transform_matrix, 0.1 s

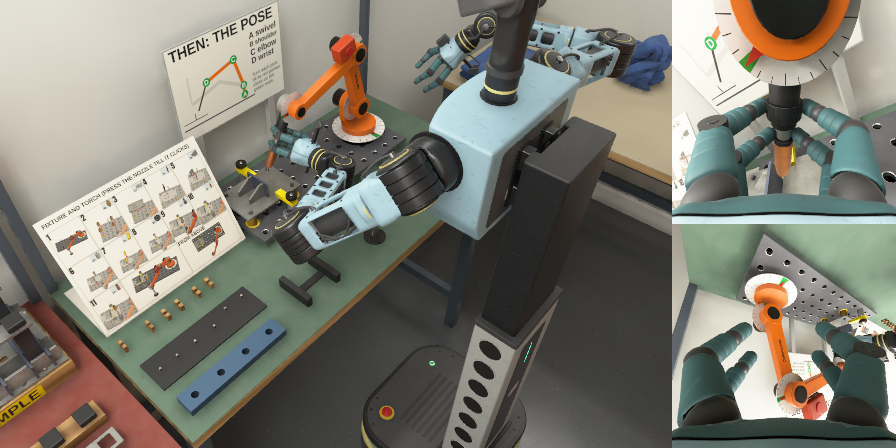R 442 -339 1129, 55 39 -74, -57 82 1, 65, tips 19 -41 131, 19 41 131, -19 41 131, -19 -40 131. L 605 66 1064, 100 1 0, 1 -87 -49, 28, tips 18 22 130, 19 -22 130, -19 -16 129, -19 16 129. Base. Camera -360 886 1987, 48 -52 -70, -74 -68 -1
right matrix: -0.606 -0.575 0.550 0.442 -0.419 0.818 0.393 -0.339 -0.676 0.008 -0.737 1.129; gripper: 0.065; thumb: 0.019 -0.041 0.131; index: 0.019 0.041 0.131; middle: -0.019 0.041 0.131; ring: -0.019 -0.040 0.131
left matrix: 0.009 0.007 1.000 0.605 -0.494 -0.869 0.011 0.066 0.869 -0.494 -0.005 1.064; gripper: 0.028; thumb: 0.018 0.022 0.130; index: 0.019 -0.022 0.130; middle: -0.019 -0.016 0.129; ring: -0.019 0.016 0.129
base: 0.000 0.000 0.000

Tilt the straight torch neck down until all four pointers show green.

right matrix: -0.606 -0.575 0.550 0.442 -0.420 0.818 0.393 -0.339 -0.676 0.007 -0.737 1.129; gripper: 0.066; thumb: 0.019 -0.041 0.130; index: 0.019 0.042 0.131; middle: -0.019 0.042 0.131
left matrix: 0.006 -0.001 1.000 0.607 -0.495 -0.869 0.002 0.067 0.869 -0.495 -0.006 1.066; gripper: 0.013; thumb: 0.018 -0.002 0.119; index: 0.018 0.014 0.110; middle: -0.020 0.013 0.113; ring: -0.020 -0.011 0.115
